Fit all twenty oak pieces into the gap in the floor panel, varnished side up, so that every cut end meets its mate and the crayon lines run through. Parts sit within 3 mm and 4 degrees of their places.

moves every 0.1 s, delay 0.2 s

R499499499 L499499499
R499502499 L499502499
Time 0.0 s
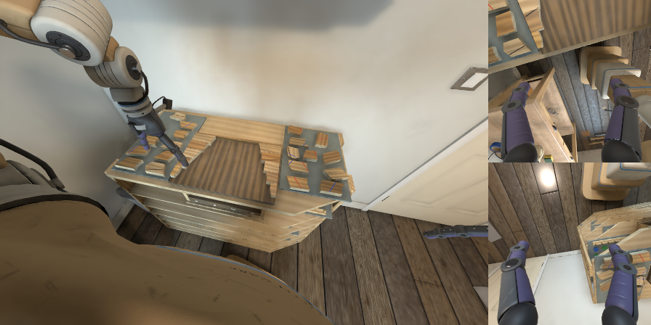C551 R624595270500600500409500542126t500426646i500574647e633516220 L441588333500600500590500456126t500575646i500426647e400490306

R500508499e500509502 L499508498e504506500
R500515499e500517501 L500515499e505512498
R499516498e500519501 L500516499e505515498
R499511499e500513501 L500511499e503511499
Le503504500
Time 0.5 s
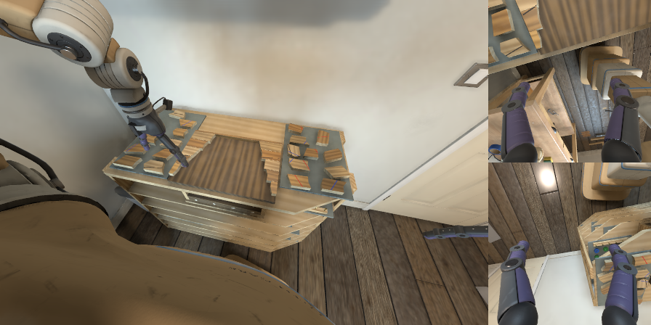C551 R624596270500600500409500542126t500426646i500574647e633515220 L441588333500600500590500456126t500575646i500426647e401488306

hold
hold
hold
hold
B501505503
B505515510
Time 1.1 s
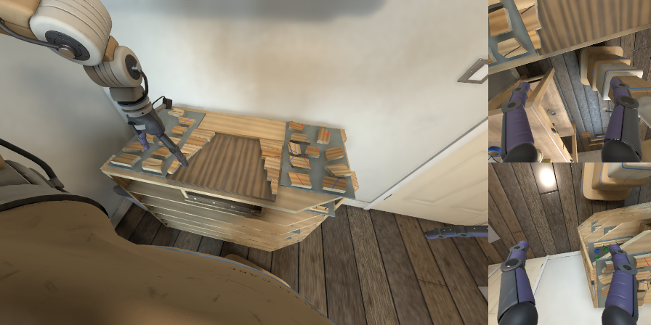C551 R623595270500600500409500542126t500426646i500574647e633515220 L441588333500600500590500456126t500575646i500426647e402488306

L497500500 B509528518
B511540525
B514551532
B516557536
B516558537
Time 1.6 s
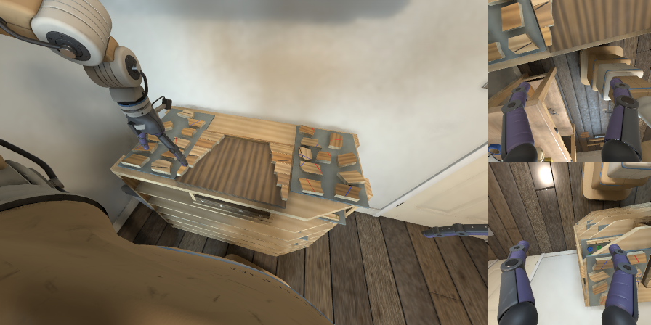C550 R622595271499600500409499542126t500426646i500574647e631515222 L440588333500600500590500456126t500575646i500426647e399488307

B515558537
B514551533
B512542527
B509533521
B505518512
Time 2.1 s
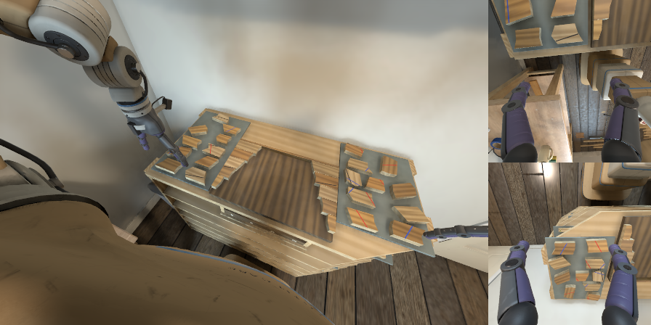C551 R624595270500600499409500542126t500426646i500574647e632515222 L441588332501600500590499456126t500575646i500426647e399488305

R503500496
hold
hold
hold
hold
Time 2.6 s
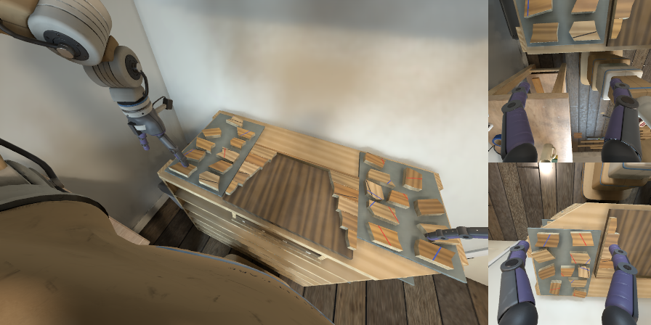C551 R624595270500600500409500542126t500426646i500574647e633516219 L441587332500600500590500456126t500575646i500426647e402487305

hold
hold
hold
hold
hold
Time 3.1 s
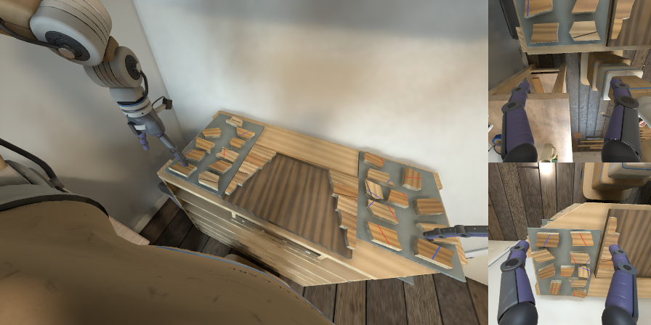C551 R624595270500600500409500542126t500426646i500574647e633516220 L441588332500600500590500456126t500575646i500426647e402488305

R498499500500497500500 L496494502499499495500
R497499502499493500500e496495509 L493489504499499489500
R495499505498488501500e493488513 L491486506498498485500
R493499507497483501500e490484517 L489484507497498482500
R493500510496478501500e486483523 L488484508497498480500
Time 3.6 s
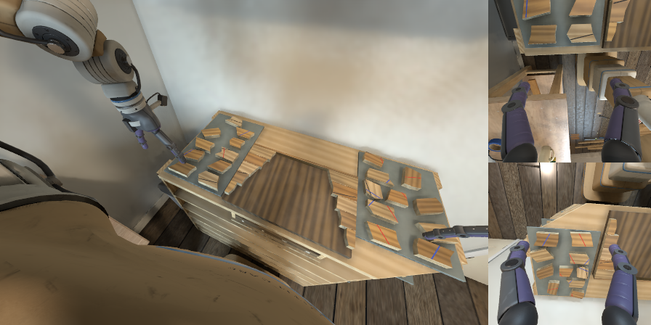C551 R623595271499600499408500539126t500426646i500574647e632515221 L440586333506600499590495457126t500575646i500426647e394491302

R493500511496475500500e484486526 L488484508497497479500
R492500512496474500500e484491527 L489485508497497478500
R492500512495473500500 L490486508498498478500
R492501511495474499500 L491489507498498478500
R492501511496474499500 L493491506498497478500
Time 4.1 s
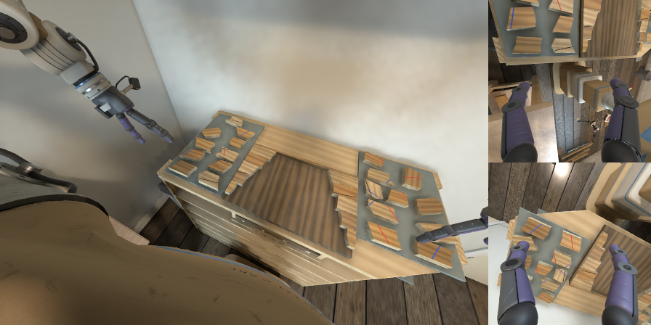C551 R620596277500600491400500497126t500426646i500574647e626507232 L435577338546589495582456463126t500575646i500426647e377507291

R491501511496473498500 L495494506498497478500
R491501511496473498500 L497497506499497479500
R491501511496474497500 L501500506499497480500
R492501511497474497500 L505502507499496480500
R492501511497473497500 L507505507499496481500
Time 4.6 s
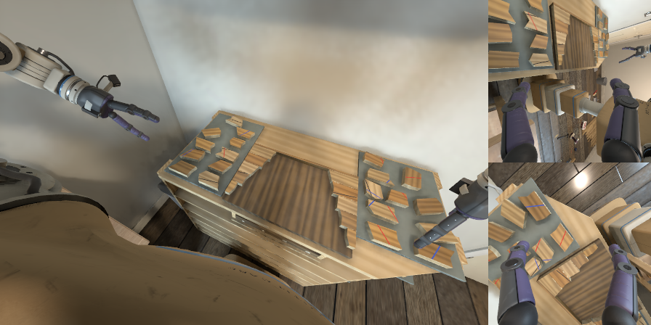C551 R615597284509598484414500449126t500426646i500574647e617505246 L433573343578563496558425468126t500575646i500426647e371518286

R492501510497474496500e479495517 L510508506500496483500
R491501510497474496500e481496515 L515512505500495485500
R491501510498474496500e485499512 L519514505500494487500
R492501509499473495500 L524515505500494489500
R492501509499473495500 L528516506501495492500
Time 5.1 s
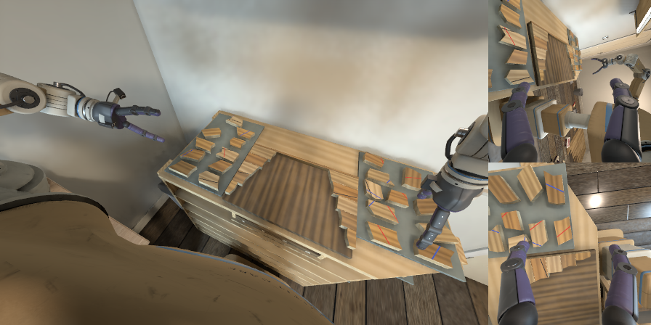C551 R611598291523596486449500414126t500426646i500574647e607503254 L438577347594534501533410472126t500575646i500426647e369529286

R491500510499474495500 L533517508501497495500
R491501510500474495500 L537519511501498498500
R492501510500474495500 L540519512501498502500
R492501510501474495500 L541518511501499505500
R492500509501474496500e500502501 L540515510501500508500
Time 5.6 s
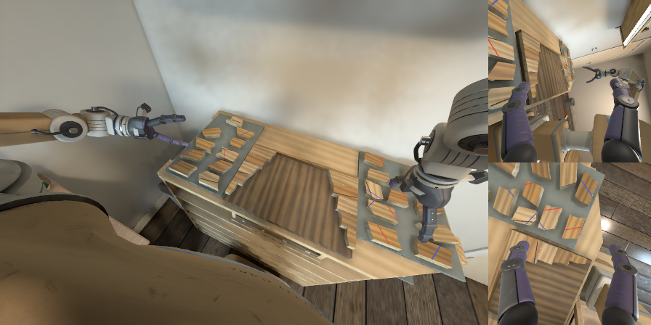C551 R606599297537593499496500400126t500426646i500574647e600502258 L454586353598521507522406473126t500575646i500426647e373537295

R492500509501473496500e504504500 L540513509501500511500
R493501509502473496500e506505499 L540510508502500514500
R494501509503474496500e510507498 L537508507503500516500
R493501509504474496500e512506496 L535506505504500518500
R493500508504474496500e512505494 L533505502505500519500
